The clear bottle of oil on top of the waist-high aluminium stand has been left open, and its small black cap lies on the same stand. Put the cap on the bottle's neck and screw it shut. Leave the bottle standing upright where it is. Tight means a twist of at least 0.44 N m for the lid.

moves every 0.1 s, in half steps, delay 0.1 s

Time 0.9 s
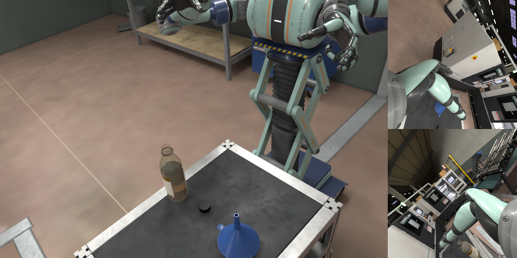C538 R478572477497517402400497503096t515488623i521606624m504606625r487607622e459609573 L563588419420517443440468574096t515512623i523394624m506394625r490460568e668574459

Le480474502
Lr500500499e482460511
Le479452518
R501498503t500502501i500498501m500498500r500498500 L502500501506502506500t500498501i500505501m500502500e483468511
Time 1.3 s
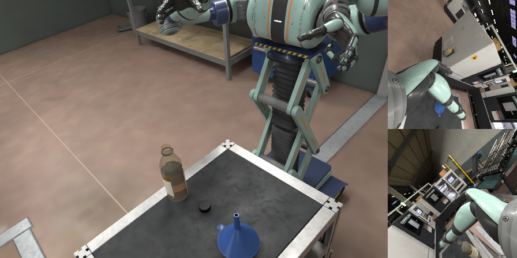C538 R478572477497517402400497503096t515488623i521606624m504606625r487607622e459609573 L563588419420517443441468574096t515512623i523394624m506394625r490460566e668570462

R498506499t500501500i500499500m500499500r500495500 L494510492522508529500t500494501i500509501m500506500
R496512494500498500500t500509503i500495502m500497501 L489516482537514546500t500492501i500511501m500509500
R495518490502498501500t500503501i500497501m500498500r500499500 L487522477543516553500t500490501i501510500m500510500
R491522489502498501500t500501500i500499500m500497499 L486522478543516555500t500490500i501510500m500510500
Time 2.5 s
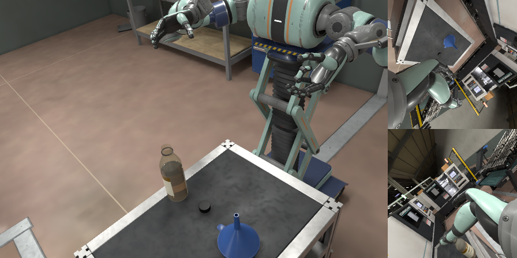C538 R470588470505522403400496494094t515492624i521601626m504601625r488602622e457621580 L547597411413463468534407517055t515488625i524418625m506417625r490460565e667630449

R477546482506492500500 L470520496548522546500
R477544482504492499500 L466516495550522545500
R477544482504492499500 L463512496551522543500e424580489
R477546482506490502500 L461512495551522543500e415586495
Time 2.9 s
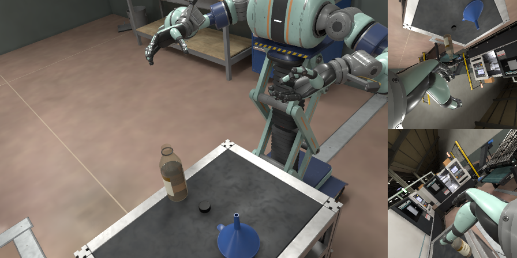C538 R465599466511526404401497488094t515492624i521601625m504601625r488602622e457626583 L539601409424446463564427477059t515490625i524416625m506416625r490460566e662642449

R478546484506490502500 L462514493554520541500e404594503
R478546484506490500500 L464516494557518538500e392596512
R479544482506490500500 L463518492557518536500
R479544480506492500500e504512493 L461518489558516534500
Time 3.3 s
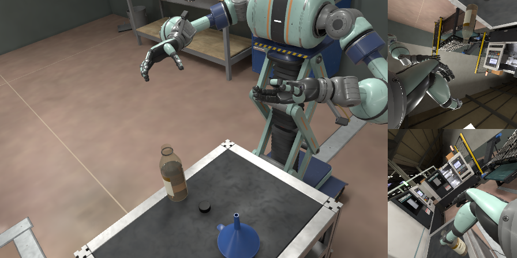C538 R458611461519531407402497479094t515492624i521601625m504601625r488602622e457631586 L529605406437443448575472440059t515490625i524416625m506416625r490460566e641664452

R479546480506492500500e504508489 L460520488561516531500
R482546479504492499500e505508485 L460524488562514529500
R482548479504492499500 L458528486565512526500
R484544478506492502500 L457528483566510522500
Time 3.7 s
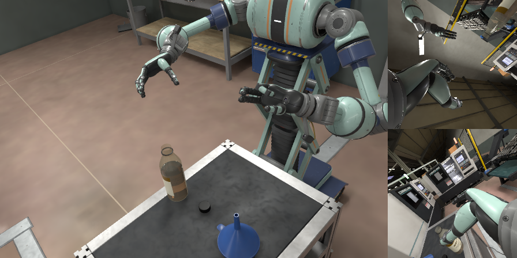C538 R454621456524535409404498474094t515492624i521601625m504601625r488602622e457632586 L520611402442454433569516430059t515490625i524416625m506416625r490460566e629673456

R487548477506492500500 L457534483567508521500
R489546475504492499500 L455540485568504517500
R491546476504492501500 L453544484570502513500
R492546474504492501500 L453546484569500509500
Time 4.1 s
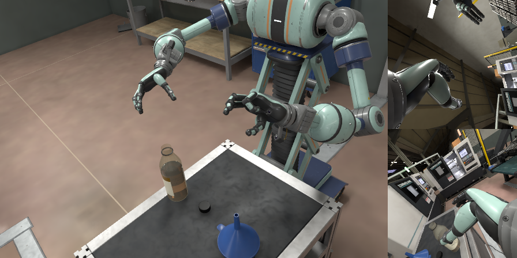C538 R451632450530539413405499467094t515492624i521601625m504601625r488602622e459634583 L509620398442484420559560446059t515490625i524416625m506416625r490460566e622673456

R494546473504494499500 L453552482570496505500
R496546473504496499500e512500458 L455558483570492500500
R503544473504496501500 L455564483570488494500
R503540473502498501500 L456566485569486490500
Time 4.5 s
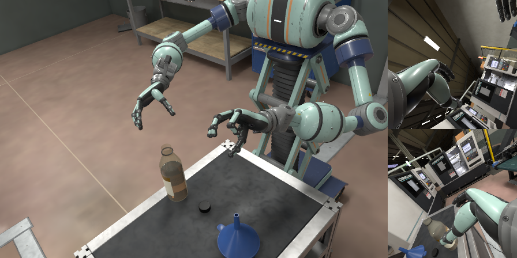C538 R448644443534542416407500462094t515492624i521601625m504601625r488602622e461636576 L497636393446531422557582493059t515490625i524416625m506416625r490460566e615662447

R506536475 L461568489566484485500
R507534479 L465572490567484478500
R509528480500500500500 L468572494564484473500
R510524482 L469570498563484471500
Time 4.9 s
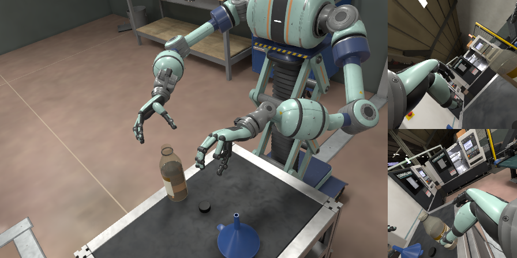C538 R449651438535542416408500461094t515492624i521601625m504601625r488602622e463639572 L489652391459568439564569535059t515490625i524416625m506416625r490460566e606657444

R511522485 L472568501562488468500
R513518487 L477564505560492466500
R511514491 L482554509553498467500
R510510495 L487538513540502476500
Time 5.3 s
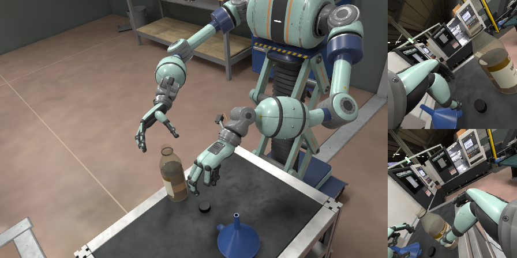C538 R450656434535542416408500461094t515492624i521601625m504601625r488602622e466642568 L483669392484596476571528565059t515490625i524416625m506416625r490460566e588648444

R506506500 L497516509521502488500
R508500503 L502502507
L505496504
hold
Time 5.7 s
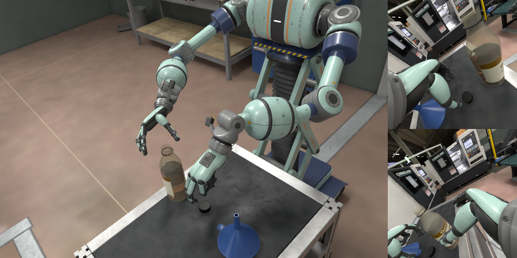C538 R450658432535542416408500462094t515492624i521601625m504601625r488602622e467642566 L482674394495600495574507567059t515490625i524416625m506416625r490460566e580643446

hold
hold
R507500504
R509498505 L505496504
